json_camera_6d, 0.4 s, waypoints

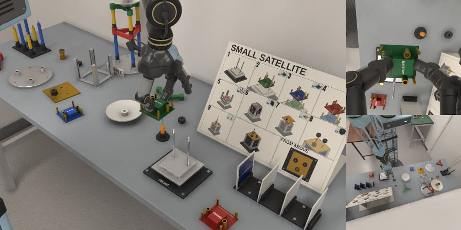R -41 -39 1042, -6 75 66, 62 -49 61, 32, tips 0 -29 175, 30 99 175, 0 26 178, -30 99 175. Base. Camera 774, 0 -81 -59
{"arm": {"position": [-0.041, -0.039, 1.042], "rotation": [-0.781, -0.443, 0.440, 0.622, -0.489, 0.612], "gripper": 0.032, "thumb": [0.000, -0.029, 0.175], "index": [0.030, 0.099, 0.175], "middle": [0.000, 0.026, 0.178], "ring": [-0.030, 0.099, 0.175]}, "base": [0.000, 0.000, 0.000]}

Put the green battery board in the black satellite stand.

{"arm": {"position": [0.010, -0.002, 0.983], "rotation": [-0.776, -0.445, 0.446, 0.628, -0.483, 0.610], "gripper": 0.017, "thumb": [0.000, -0.010, 0.169], "index": [0.030, 0.099, 0.175], "middle": [0.000, -0.003, 0.167], "ring": [-0.030, 0.099, 0.175]}, "base": [0.000, 0.000, 0.000]}
